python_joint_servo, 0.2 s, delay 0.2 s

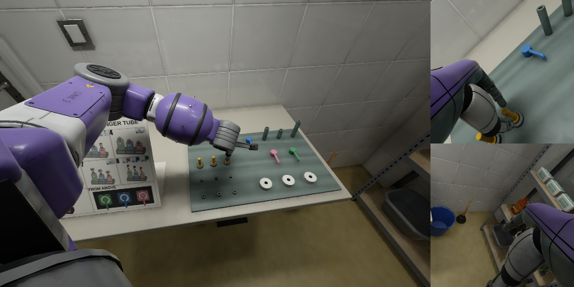R joints 95 84 -39 109 -96 89 -157, 439 -400 408, 0 0 -100, 100 0 0, 96, tips 15 -12 123, 21 106 124, 4 106 125, -13 107 122. L joints 98 55 -107 108 33 -72 105, 502 268 58, -1 0 -100, -85 -53 0, 9, tips 15 -30 124, 16 -64 126, 6 -43 74, -10 -40 66. Torso joints 467. Base. Head 37 46. Camera 134 49 557, 56 42 -71, 60 -80 0
right.servo_j([1.662, 1.459, -0.684, 1.904, -1.670, 1.560, -2.739])
right.gripper.move(0.096)
right.move_thumb(0.015, -0.012, 0.123)
right.move_index(0.021, 0.106, 0.124)
right.move_middle(0.004, 0.106, 0.125)
right.move_ring(-0.013, 0.107, 0.122)
left.servo_j([1.711, 0.955, -1.872, 1.891, 0.580, -1.255, 1.837])
left.gripper.move(0.009)
left.move_thumb(0.015, -0.030, 0.124)
left.move_index(0.016, -0.064, 0.126)
left.move_middle(0.006, -0.043, 0.074)
left.move_ring(-0.010, -0.040, 0.066)
torso.move(0.467)
base.move(0.000, 0.000, 0.000)
head.move(0.648, 0.797)

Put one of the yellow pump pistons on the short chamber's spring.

right.servo_j([1.663, 1.459, -0.684, 1.904, -1.669, 1.561, -2.739])
left.servo_j([1.691, 0.939, -1.888, 1.864, 0.555, -1.232, 1.859])
left.gripper.move(0.000)
left.move_thumb(0.015, -0.037, 0.124)
left.move_index(0.017, -0.056, 0.126)
left.move_middle(0.006, -0.044, 0.074)
